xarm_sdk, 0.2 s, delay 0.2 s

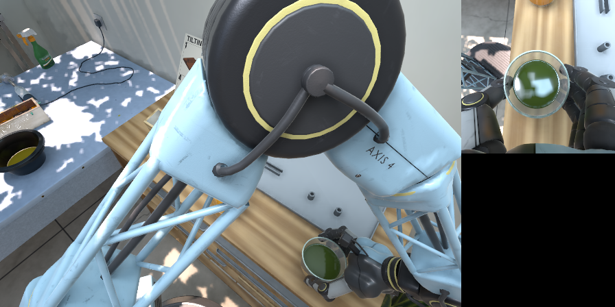R 128 -514 78, 46 34 -82, 59 -81 0, 87, tips 0 -59 176, 30 47 178, 0 52 178, -30 44 178. Base. Camera -10 -265 756, 62 -13 -78, -25 -97 -4
arm.set_servo_cartesian([128.0, -513.7, 78.0, -179.8, -35.1, 36.2])
arm.set_gripper_position(486)
arm.move_thumb(0.0, -58.6, 175.7)
arm.move_index(30.3, 47.1, 178.3)
arm.move_middle(0.0, 51.7, 178.2)
arm.move_ring(-30.3, 43.9, 178.4)
base.move(0.0, 0.0, 0.0)

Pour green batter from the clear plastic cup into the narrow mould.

arm.set_servo_cartesian([156.7, -518.2, 114.2, -179.8, -35.1, 36.2])
arm.set_gripper_position(400)
arm.move_thumb(0.0, -50.5, 175.7)
arm.move_index(30.3, 40.4, 177.0)
arm.move_middle(0.0, 47.9, 177.9)
arm.move_ring(-30.3, 37.5, 177.8)
base.move(0.2, 0.0, 0.0)
